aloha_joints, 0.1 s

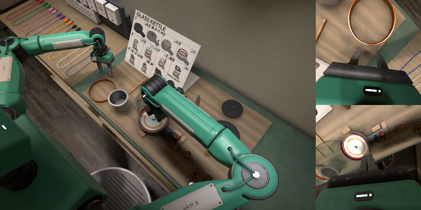R joints 103 31 -94 115 -80 88 -76, 479 -70 172, 1 -1 -100, -34 -94 0, 4. L joints 88 63 -93 98 -81 91 60, 545 381 68, -19 -10 -98, -43 91 -1, 46. Torso joints 555. Base. Camera 217 -350 916, 35 37 -86, 65 -75 -6
[1.535, 1.101, -1.630, 1.718, -1.413, 1.581, 1.050, 0.42, 1.792, 0.533, -1.635, 2.014, -1.388, 1.537, -1.324, 0.03, 0.555, 0.000, 0.000, 0.000]

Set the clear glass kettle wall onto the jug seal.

[1.535, 1.101, -1.631, 1.718, -1.413, 1.581, 1.050, 0.42, 1.787, 0.538, -1.635, 2.020, -1.397, 1.528, -1.323, 0.00, 0.555, 0.000, 0.000, 0.000]
